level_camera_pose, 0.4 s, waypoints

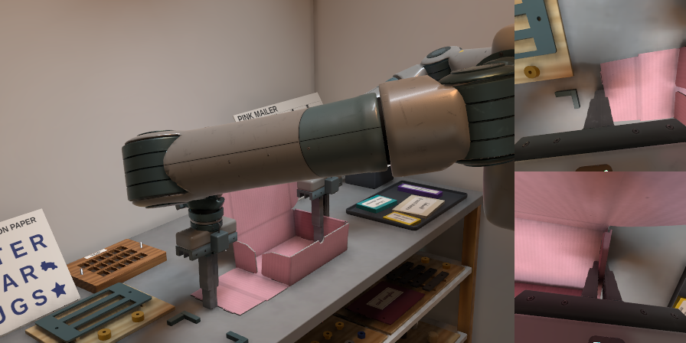R 134 625 1442, 1 100 1, 64 -1 76, 9. L -122 632 1143, -2 100 -3, 64 4 77, 0. Base. Camera 646, -1 30 95, 100 4 0
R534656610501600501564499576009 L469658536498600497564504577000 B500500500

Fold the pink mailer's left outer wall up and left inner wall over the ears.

R534657611502600502564497576004 L471650538504600504564495577000
